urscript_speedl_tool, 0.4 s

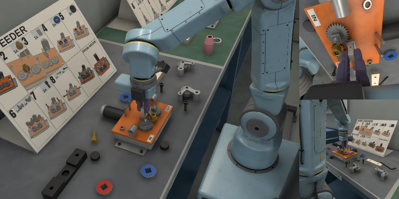R -29 617 667, 0 100 0, -91 0 42, 9. Camera 698, -2 66 75, 100 3 0

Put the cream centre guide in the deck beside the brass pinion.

speedl(in_tool([0.000, 0.000, 0.009, 0.00, 0.00, 0.00]), a=5)
rq_move(255)
